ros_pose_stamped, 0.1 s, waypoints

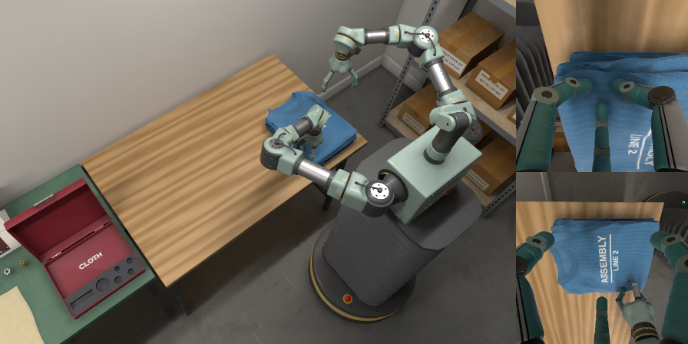R 558 -111 1080, 1 -5 -100, -88 48 -3, 125, tips 0 -70 147, 61 35 147, -61 35 147. L 446 106 883, 0 0 -100, 85 52 0, 29, tips 0 23 146, 19 -11 146, -20 -12 147. Base. Camera -207 917 2445, 39 -32 -87, -60 -80 2
right_pose: {position: {x: 0.5582, y: -0.1105, z: 1.0805}, orientation: {x: 0.511, y: -0.859, z: 0.025, w: 0.012}}
right_gripper: {position: 0.1250}
right_thumb: {thumb_x: 0.0000, thumb_y: -0.0703, thumb_z: 0.1469}
right_index: {index_x: 0.0613, index_y: 0.0352, index_z: 0.1465}
right_middle: {middle_x: -0.0612, middle_y: 0.0352, middle_z: 0.1467}
left_pose: {position: {x: 0.4459, y: 0.1058, z: 0.8834}, orientation: {x: 0.489, y: 0.872, z: 0.001, w: 0.002}}
left_gripper: {position: 0.0293}
left_thumb: {thumb_x: 0.0000, thumb_y: 0.0225, thumb_z: 0.1462}
left_index: {index_x: 0.0193, index_y: -0.0113, index_z: 0.1464}
left_middle: {middle_x: -0.0200, middle_y: -0.0116, middle_z: 0.1465}
base: {forward: 0.0000, left: 0.0000, turn_left: 0.000}

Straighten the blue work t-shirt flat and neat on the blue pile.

right_pose: {position: {x: 0.5585, y: -0.1099, z: 1.0800}, orientation: {x: 0.511, y: -0.859, z: 0.022, w: 0.015}}
right_gripper: {position: 0.1245}
right_thumb: {thumb_x: 0.0000, thumb_y: -0.0697, thumb_z: 0.1468}
right_index: {index_x: 0.0610, index_y: 0.0351, index_z: 0.1466}
right_middle: {middle_x: -0.0609, middle_y: 0.0350, middle_z: 0.1468}
left_pose: {position: {x: 0.4462, y: 0.1063, z: 0.8961}, orientation: {x: 0.490, y: 0.872, z: 0.001, w: 0.002}}
left_gripper: {position: 0.1277}
left_thumb: {thumb_x: 0.0000, thumb_y: 0.0764, thumb_z: 0.1424}
left_index: {index_x: 0.0676, index_y: -0.0385, index_z: 0.1412}
left_middle: {middle_x: -0.0657, middle_y: -0.0381, middle_z: 0.1415}
base: {forward: 0.0001, left: -0.0005, turn_left: 0.000}
